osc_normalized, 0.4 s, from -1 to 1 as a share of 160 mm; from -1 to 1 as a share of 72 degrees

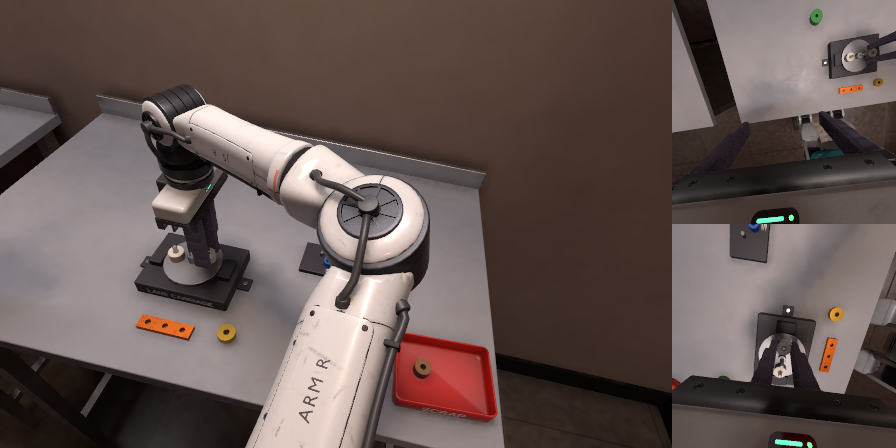R 496 -21 952, 0 0 -100, -100 -1 0, 25. L 381 269 1147, 0 0 -100, 0 -100 0, 128. Base. Camera 126 -269 1470, 69 7 -72, 21 -97 10

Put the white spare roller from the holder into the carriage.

[-0.001, -0.005, -0.064, 0.000, 0.000, 0.000, 0.75, 0.000, 0.000, 0.000, 0.000, 0.000, 0.000, -1.00, 0.000, 0.000, 0.000]
